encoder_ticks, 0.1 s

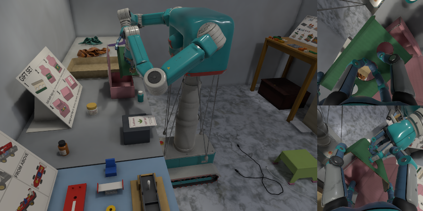R joints 64 51 -47 117 99 -66 64, 392 -56 1009, -4 68 -73, 99 13 6, 126, tips 0 -73 123, 63 0 123, 0 72 123, -64 0 123. L joints 54 28 -38 115 73 -93 -10, 384 22 947, 0 -50 -87, -1 87 -50, 71, tips 0 30 126, 5 0 122, 0 -54 121, -4 0 121. Torso joints 417. Base. Camera 446 1130 1365, -17 -83 -54, -98 18 3
2772,2628,1518,3379,3176,1294,2776,126,0,-73,123,63,0,123,0,72,123,-64,0,123,2663,2366,1610,3359,2882,995,1933,71,0,30,126,5,0,122,0,-54,121,-4,0,121,417,0,0,2048

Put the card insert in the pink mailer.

2772,2628,1518,3379,3176,1294,2775,87,0,-52,128,38,0,126,0,42,128,-39,0,126,2662,2366,1611,3359,2883,995,1932,56,0,24,125,3,0,121,0,-53,121,-2,0,120,417,0,0,2048
